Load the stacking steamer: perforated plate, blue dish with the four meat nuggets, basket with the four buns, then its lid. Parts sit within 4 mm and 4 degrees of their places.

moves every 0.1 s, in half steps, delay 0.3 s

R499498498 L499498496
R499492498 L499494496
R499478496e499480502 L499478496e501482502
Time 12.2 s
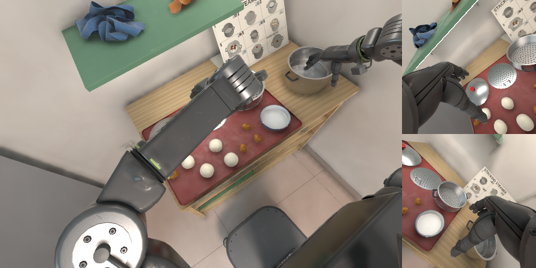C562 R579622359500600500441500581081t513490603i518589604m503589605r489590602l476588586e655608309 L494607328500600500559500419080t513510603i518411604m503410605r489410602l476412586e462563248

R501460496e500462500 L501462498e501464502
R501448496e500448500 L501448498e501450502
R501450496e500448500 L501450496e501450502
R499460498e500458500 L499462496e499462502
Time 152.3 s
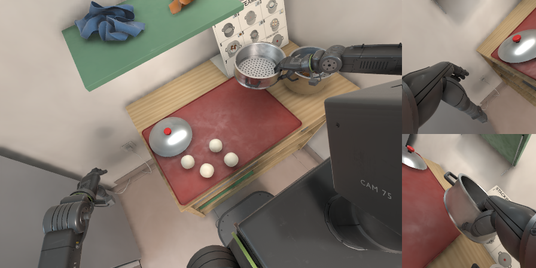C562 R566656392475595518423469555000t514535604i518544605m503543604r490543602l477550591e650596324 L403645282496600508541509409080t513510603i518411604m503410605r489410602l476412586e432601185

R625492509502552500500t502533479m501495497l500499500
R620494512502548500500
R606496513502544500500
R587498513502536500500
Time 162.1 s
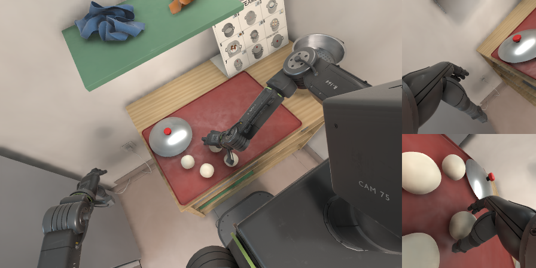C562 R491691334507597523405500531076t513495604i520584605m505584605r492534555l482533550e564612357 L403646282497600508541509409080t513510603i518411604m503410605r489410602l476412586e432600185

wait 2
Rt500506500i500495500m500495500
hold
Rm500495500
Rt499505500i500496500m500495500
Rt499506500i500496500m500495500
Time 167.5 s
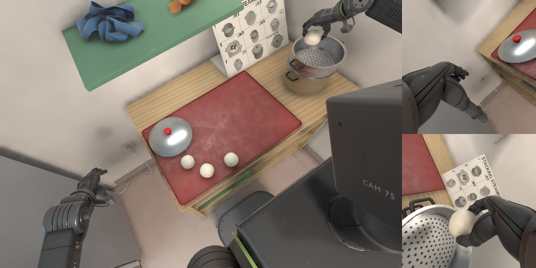C562 R600633425513597519419500559049t513510604i520572606m505571605r491535547l482535542e641591336 L403645282496600508541509409080t513510603i518411604m503410605r489410602l476412586e432600185

R524578520
R509584506501502496500
R502582500
R500570498
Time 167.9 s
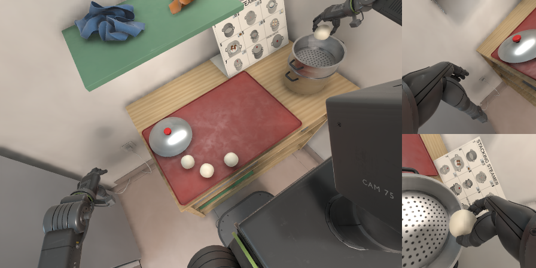C562 R610643434514597519421499561049t513510604i520572606m505571605r491535547l482535542e637591341 L403645282496600508541509409080t513510603i518411604m503410605r489410602l476412586e432600185

R500554498
R501532496t500513499i499492500m501493499r500501500
R501514496
hold
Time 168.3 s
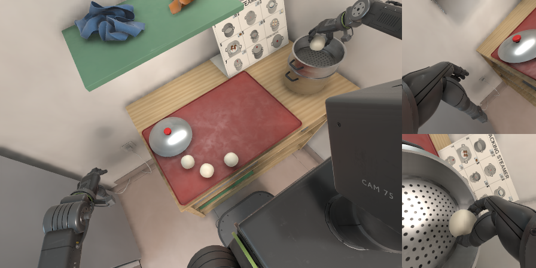C562 R610656434515597519421500561049t513510604i520572606m505571605r491535547l482535542e634593343 L403645282496600508541509409080t513510603i518411604m503410605r489410602l476412586e432600185

hold
hold
hold
hold
R497498497
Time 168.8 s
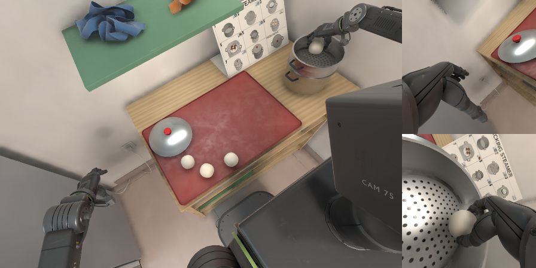C562 R610658434515597519421500561049t512509605i520572606m506570605r491536547l482535542e634594343 L403645282496600508541509409080t513510603i518411604m503410605r489410602l476412586e432600185

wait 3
R500512498
R500524500
R500532500
R500530500
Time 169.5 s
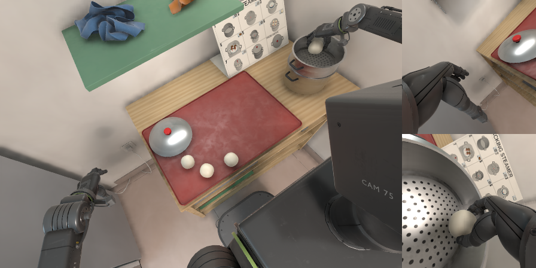C562 R610658434515597519421500561049t512509605i520572606m506570605r491536547l482535542e634594343 L403645282496600508541509409080t513510603i518411604m503410605r489410602l476412586e432600185

hold
R500506498
hold
hold
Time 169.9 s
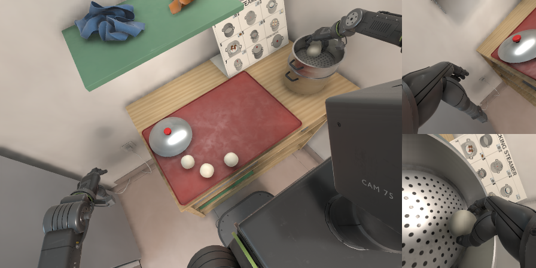C562 R610664434515597519421501561049t512509605i520571606m506570605r491536547l482535542e632596344 L403645282496600508541509409080t513510603i518411604m503410605r489410602l476412586e432600185

Rt501511499i499495499m500495499
Rt500504500i500498500m500498500
Rt500499500i500501500m500501500
Rt500499500i500501500m500501500
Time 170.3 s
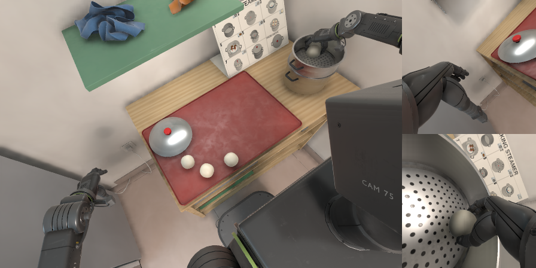C562 R610664434515597519421500561049t512509605i520572606m506570605r491536547l482535542e632596345 L403645282496600508541509409080t513510603i518411604m503410605r489410602l476412586e432600185

Rt500498500i500502500m500502500
Rt500498500i500503500m500503500
Rt500496500i500504500m500504500
Rt500496500i500502500r500500501l500500501
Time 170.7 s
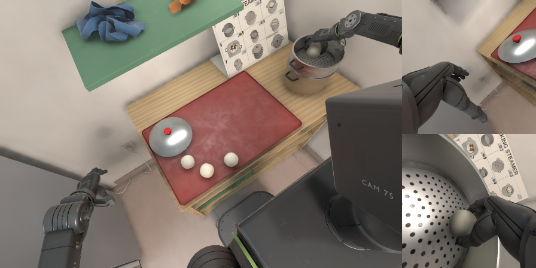C562 R610664434515597519421500561053t512507605i520573605m505572605r491536547l482535542e632596345 L403645282496600508541509409080t513510603i518411604m503410605r489410602l476412586e432600185

Ri500499500r500499503l500499503
Ri500499500l501498505
Rr500498506l500499503
R500492498t501500500r500500504l501499504
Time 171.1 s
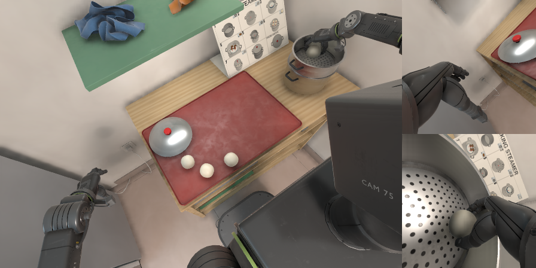C562 R610664434515597519421500561060t512504605i520576605m505575605r491536548l481535543e632596345 L403645282496600508541509409080t513510603i518411604m503410605r489410602l476412586e432600185

R500482498r500500503l500499503
R500466498r500500502
R498456498
R498448498l501500501
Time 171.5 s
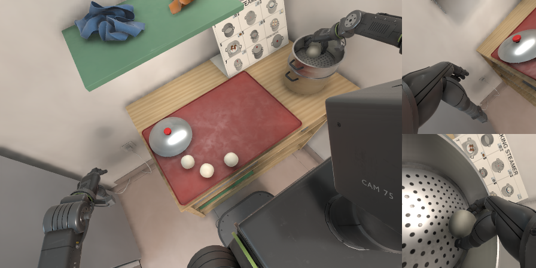C562 R610663434515597519421500561060t513503605i520575605m505576605r492535553l482533548e633595344 L403645282496600508541509409080t513510603i518411604m503410605r489410602l476412586e432600185

R500450498r500500501
R500466498
R500482498
R500494498
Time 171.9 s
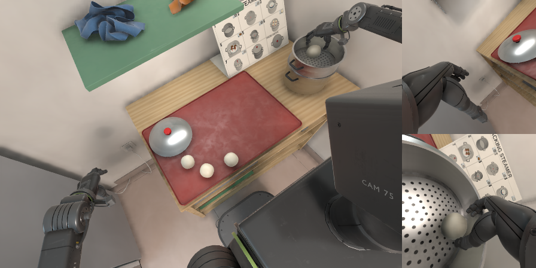C562 R609655434515597519421500561060t513503605i520575605m505576605r492534554l482533550e635593343 L403645282496600508541509409080t513510603i518411604m503410605r489410602l476412586e432600185

hold
hold
R500476498
R497452495
R489424485500500502500
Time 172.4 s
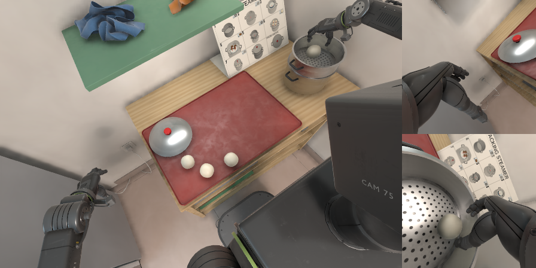C562 R610653434515597519421500561060t513503605i520575605m505576605r492534555l482533550e635593342 L403645282496600508541509409080t513510603i518411604m503410605r489410602l476412586e432600185

R476414470498498502500
R452432440495496505500
R426464414490492506500
R410500395490490508500
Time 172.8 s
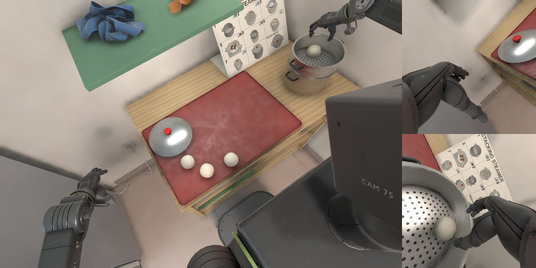C562 R608642432515597519421500561060t513503605i520575605m505576605r492534555l482533550e638591340 L403645282496600508541509409080t513510603i518411604m503410605r489410602l476412586e432600185

R402524387488490508500
R399540382488490510500
R397544381486490509500
R397546381486488509500
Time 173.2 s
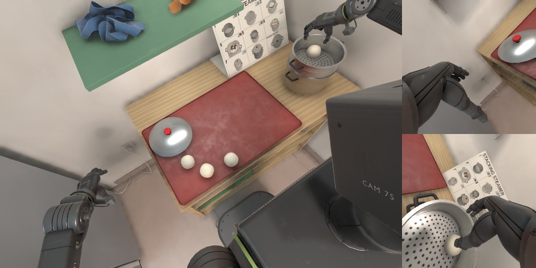C562 R594640416511598515418500557060t513503605i520575605m505576605r492534555l482533550e644593333 L403645282496600508541509409080t513510603i518411604m503410605r489410602l476412586e432600185

R397544381486488509500
R399546382486488509500
R399546380486490509500
R399546380486490509500
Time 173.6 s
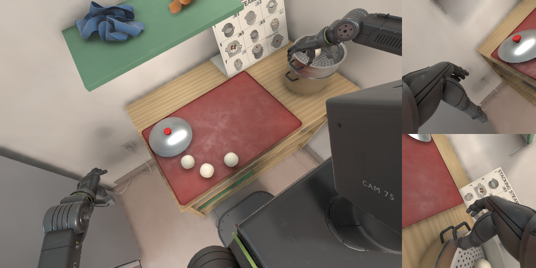C562 R575647396506600508415501552060t513503605i520575605m505576605r492534555l482533550e646595330 L403645282496600508541509409080t513510603i518411604m503410605r489410602l476412586e432600185

R397546379486490509500
R397546379486488509500e459494548 Le498500500
R397546381486488509500e448492560
R399544382486488507500e432492569
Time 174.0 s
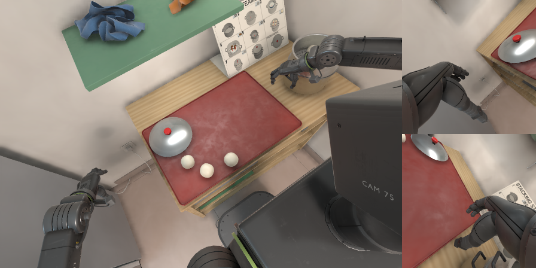C562 R557655375501600501412500547060t513503605i520575605m505576605r492534555l482533550e644595333 L403645282496600508541509409080t513510603i518411604m503410605r489410602l476412586e432600185

R399546380484490507500e414500574
R399546380484490507500e404516573
R399546380484490507500e393534571
R401546382486488507500e382548562
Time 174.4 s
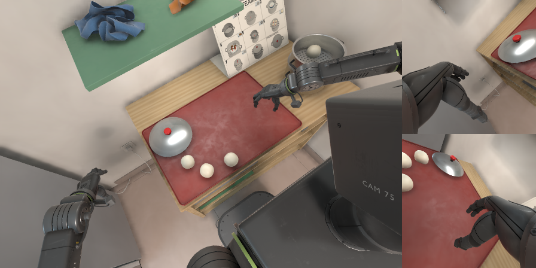C562 R539663354497600493409500541060t513503605i520575605m505576605r492534555l482533550e632594345 L403645282496600508541509409080t513510603i518411604m503410605r489410602l476412586e432601185

R403544383486488507500e378560551
R409540392486490507500e382566536
R419536403489492506500e393564524
R435528422490494506500e412552511
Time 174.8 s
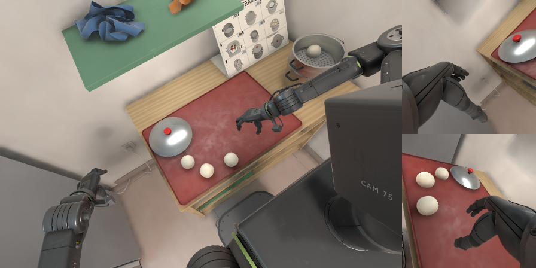C562 R521671334495599484406501535060t513503605i520575605m505576605r492534555l482533550e612601356 L403645282496600508541509409080t513510603i518411604m503410605r489410602l476412586e432601185

R452522438493496505500e432544504
R472514461
R490506481498498502500
hold
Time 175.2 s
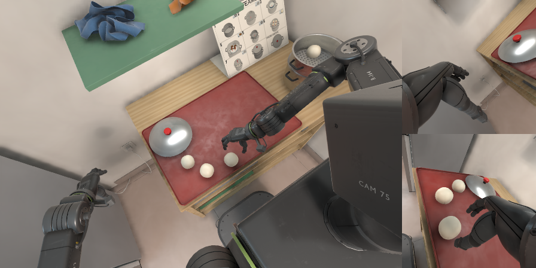C562 R509677319493597478405500531060t513503605i520575605m505576605r492534555l482533550e596610359 L403646282496600508541509409080t513510603i518411604m503410605r489410602l476412586e432601185

R502500498
hold
hold
hold
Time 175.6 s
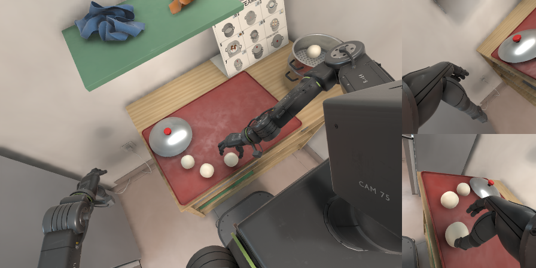C562 R507678317493597477405500530060t513503605i520575605m505576605r492534555l482533550e593612359 L403645282497600508541509409080t513510603i518411604m503410605r489410602l476412586e432601185

R504500501
hold
hold
R504500501
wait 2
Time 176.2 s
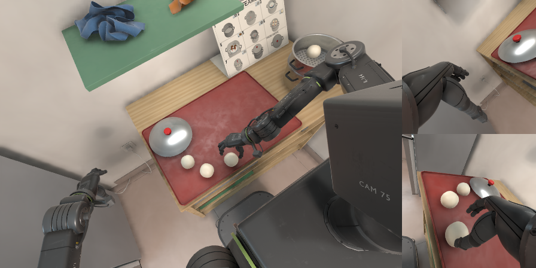C562 R507678317493597477405500530060t513503605i520575605m505576605r492534555l482533550e594612359 L403646282497600508541509409080t513510603i518411604m503410605r489410602l476412586e432601185

R502500498
R500508498t500494500i500506500m500506500
R500524498t500492500i500508500m500508500
R500540500
R500552500
R500554498
R502548498
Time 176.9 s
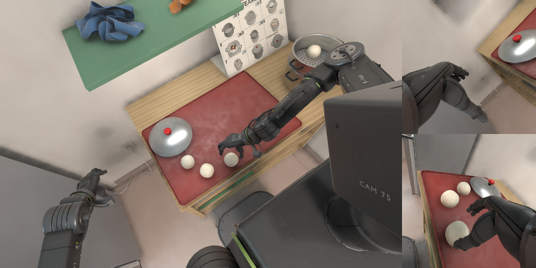C562 R507681317493597477405500530072t513497605i520582606m505582605r492534555l482533550e593615358 L403646282497600508541509409080t513510603i518411604m503410605r489410602l476412586e432601185

R502534500
R502518500
hold
hold
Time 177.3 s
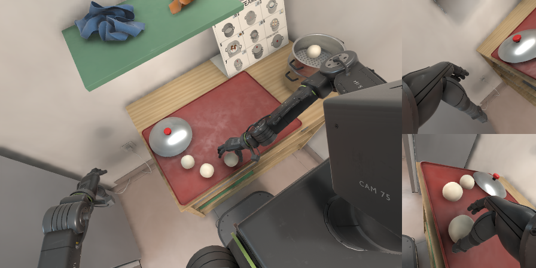C562 R507690317493597477405500530076t513495605i520583605m505583605r492534555l482533550e593620356 L403646282497600508541509409080t513510603i518411604m503410605r489410602l476412586e432601185

hold
Rt500505500i500495500m500495500
hold
Rm500495500
Rt500504500i500496500m500495500
Rt500504500i500496500m500495500
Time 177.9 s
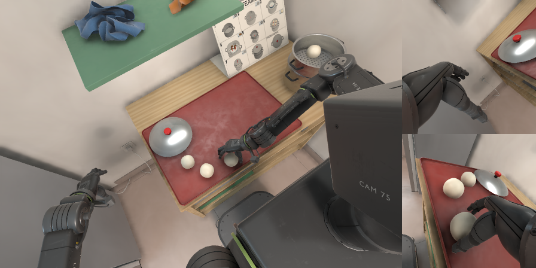C562 R507691317493597477405500530071t513498605i520581606m505581605r492534555l482533550e593621356 L403646282497600508541509409080t513510603i518411604m503410605r489410602l476412586e432601185

Rt500504500i500496500m500495500
Rt500504500i500496500m500495500
Rt500504500i500496500m500495500
Rt500504500i500496500m500495500
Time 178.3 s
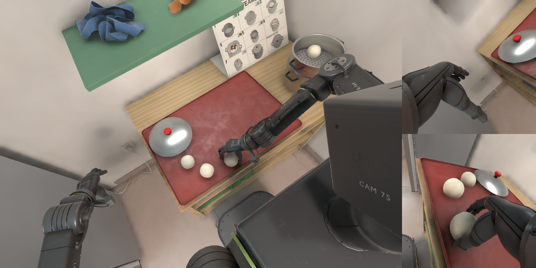C562 R507691317493597477405500530059t513503605i520575605m505574605r492534555l482533550e593621356 L403646282497600508541509409080t513510603i518411604m503410605r489410602l476412586e432601185

Rt500501500i500495500m500498500
Rt500499500m500501500
Rt500505500i499499500m500498500
Rt500511500i499498500m500495499r500500498l500500498
Rt501517499i499496500m500493499
Rt501515499i500494500r500500498
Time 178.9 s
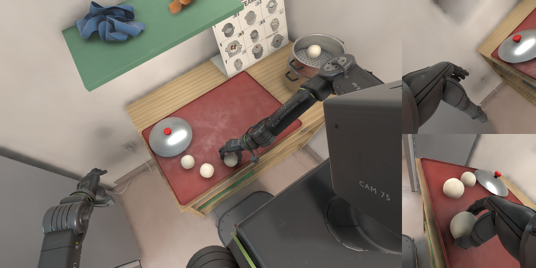C562 R507691317493597477405500530053t513505605i520570606m505571605r492534555l482533550e593621356 L403646282497600508541509409080t513510603i518411604m503410605r489410602l476412586e432601185

Ri500493500m500492499r500500498l501500498
R502486500r500500498
R502464500r500500498l501500498e500474510
R502442498t500514499i499493499r500500498l500500498e499460514
R502432498
R502442498r500500498l500500498
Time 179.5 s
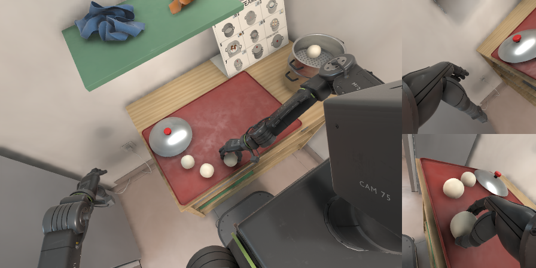C562 R507690317493597477405500531051t513507605i520571606m505570605r492534552l483533547e593619357 L403646282497600508541509409080t513510603i518411604m503410605r489410602l476412586e432601185

R502464498
hold
Rr500501498l500501499
hold
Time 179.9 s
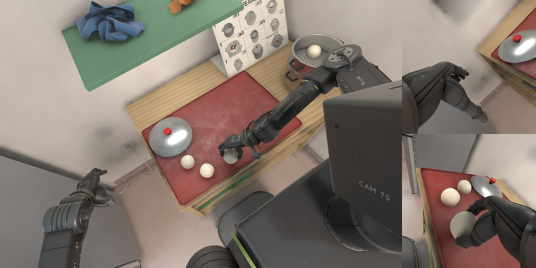C562 R507680317493597477405500531051t513507605i520570605m505570605r492534550l482533545e593613359 L403646282497600508541509409080t513510603i518411604m503410605r489410602l476412586e432601185

hold
R515492516500504500500
R532486533500510500500
R549476556500516500500
R564468571500520500500
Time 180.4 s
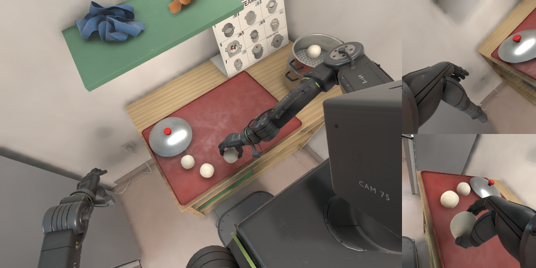C562 R507679317493597477405500531051t513507605i520570605m505570605r492535548l482534543e594613359 L403646282497600508541509409080t513510603i518411604m503410605r489410602l476412586e432601185

R577460590500526500500e606446476
R587454601500530500500e616440464
R593452610500532500500e619444450
R596450613500532500500e614452439 Le498494502
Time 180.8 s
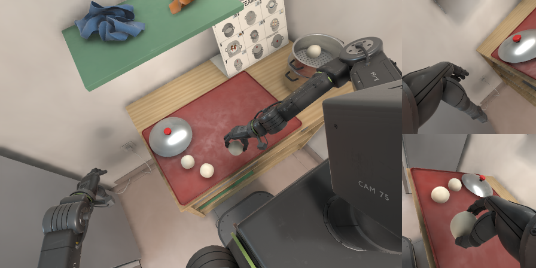C562 R515674327490597478408500540051t513507605i520570605m505570605r492535548l482534543e609606356 L403646282497600508541509409080t513510603i518411604m503410605r489410602l476412586e432601185

R598450613500532500500e603462432
R598450613500532500500
R598450615500534500500
R596448615500534500500
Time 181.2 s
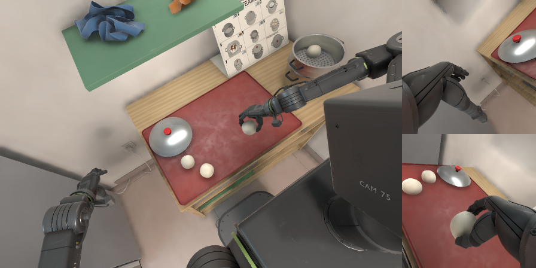C562 R531666347486597480418500557051t513507605i520570605m505570605r492535548l482534543e630597346 L403645282497600508541509409080t513510603i518411604m503410605r489410602l476412586e432600185

R596450615500534498500
R598450615500532498500
R598450615500532498500
R598450613502532498500
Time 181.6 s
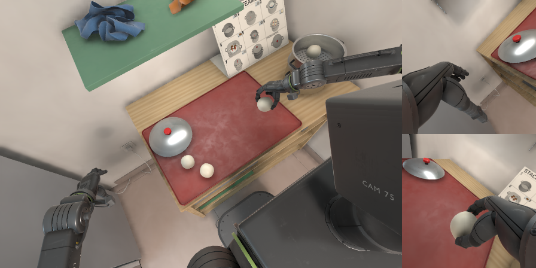C562 R548657368482597483431500572051t513507605i520570605m505569605r492535548l482534543e642595335 L403645282497600508541509409080t513510603i518411604m503410605r489410602l476412586e432600185

R596448613502534498500
R596448613502534498500
R596448615500534500500
R596452615500532500500
